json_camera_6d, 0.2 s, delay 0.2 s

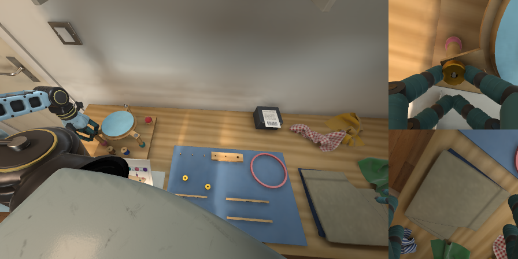R 542 223 360, 0 54 84, -52 -72 46, 112, tips 19 -66 131, 19 66 131, -19 66 131, -19 -66 131. L -463 27 655, 2 61 79, 99 -13 8, 15, tips 19 16 131, 19 -15 131, -19 -6 131, -19 5 131. Base. Head 29 57. Camera 706, 0 -54 -84
{"right": {"position": [0.542, 0.223, 0.360], "rotation": [-0.852, 0.442, -0.281, -0.523, -0.720, 0.456], "gripper": 0.112, "thumb": [0.019, -0.066, 0.131], "index": [0.019, 0.066, 0.131], "middle": [-0.019, 0.066, 0.131], "ring": [-0.019, -0.066, 0.131]}, "left": {"position": [-0.463, 0.027, 0.655], "rotation": [-0.154, -0.784, 0.602, 0.988, -0.133, 0.079], "gripper": 0.015, "thumb": [0.019, 0.016, 0.131], "index": [0.019, -0.015, 0.131], "middle": [-0.019, -0.006, 0.131], "ring": [-0.019, 0.005, 0.131]}, "base": [0.000, 0.000, 0.000], "head": [0.500, 1.000]}

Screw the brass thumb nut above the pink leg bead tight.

{"right": {"position": [0.542, 0.223, 0.360], "rotation": [-0.852, 0.442, -0.280, -0.523, -0.719, 0.457], "gripper": 0.112, "thumb": [0.019, -0.066, 0.131], "index": [0.019, 0.066, 0.131], "middle": [-0.019, 0.066, 0.131], "ring": [-0.019, -0.066, 0.131]}, "left": {"position": [-0.463, 0.028, 0.658], "rotation": [-0.153, -0.780, 0.607, 0.988, -0.132, 0.079], "gripper": 0.000, "thumb": [0.019, 0.003, 0.128], "index": [0.019, 0.002, 0.125], "middle": [-0.019, 0.008, 0.124], "ring": [-0.019, -0.009, 0.124]}, "base": [0.000, 0.000, 0.000], "head": [0.499, 0.998]}
